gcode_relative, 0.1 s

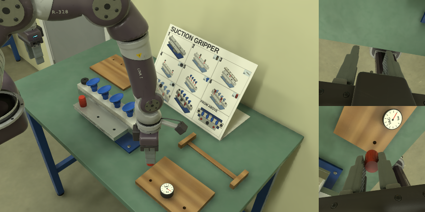R 368 -350 132, 1 -1 -100, -72 -69 0, 24. L 349 252 212, 0 0 -100, 0 -100 0, 44. Base. Camera -35 -786 838, 54 53 -65, 70 -71 0

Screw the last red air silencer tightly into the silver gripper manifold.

T1 G91 G1 X-0.3 Y17.1 Z3.4 A-0.1 B0.2 C3.1 S19.0
T2 G91 G1 X-0.1 Y0.3 Z0.0
